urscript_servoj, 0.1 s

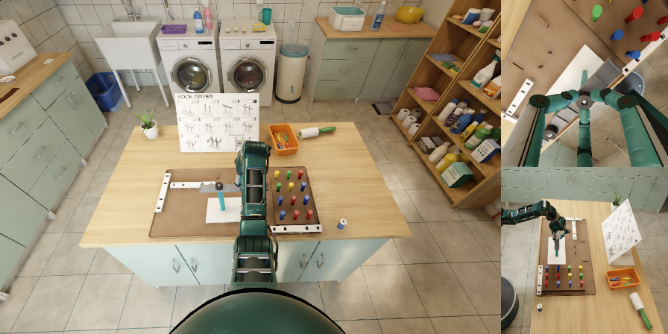R joints -4 33 81 9 -75 168, 617 54 1058, 1 1 -100, -96 -29 -1, 23, tips 0 -20 152, 17 10 152, -18 10 152. Torso joints 843. Base. Head 5 49. Camera 108 6 1735, 66 5 -75, 8 -100 0
servoj([-0.0679, 0.5800, 1.4200, 0.1548, -1.3088, 2.9309])
rq_move(215)
set_thumb([0.000, -0.020, 0.152])
set_index([0.017, 0.010, 0.152])
set_middle([-0.018, 0.010, 0.152])
set_torso([0.843])
set_base([0.000, 0.000, 0.0000])
set_head([0.0796, 0.8534])

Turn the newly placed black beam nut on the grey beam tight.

servoj([-0.0768, 0.5855, 1.4109, 0.1301, -1.3088, 2.9507])
rq_move(213)
set_index([0.017, 0.009, 0.152])
set_middle([-0.019, 0.011, 0.152])
set_base([0.000, 0.000, 0.0001])
